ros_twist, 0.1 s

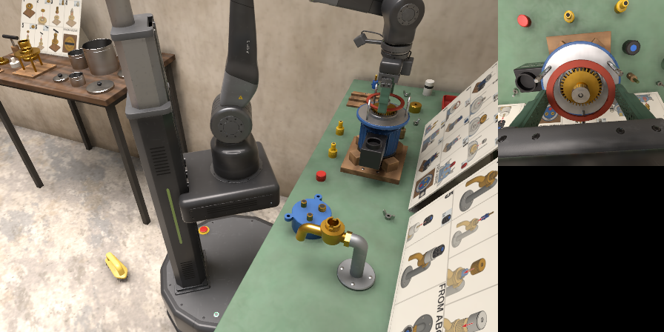R 452 -139 964, -1 0 -100, 60 80 0, 94. Base. Camera -49 -948 1459, 12 78 -61, 98 -20 -6

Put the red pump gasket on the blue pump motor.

twist: {linear: {x: -0.002, y: 0.002, z: -0.032}, angular: {x: 0.00, y: 0.00, z: 0.00}}
gripper: {position: 0.088}
cmd_vel: {linear: {x: 0.000, y: 0.000}, angular: {z: 0.00}}
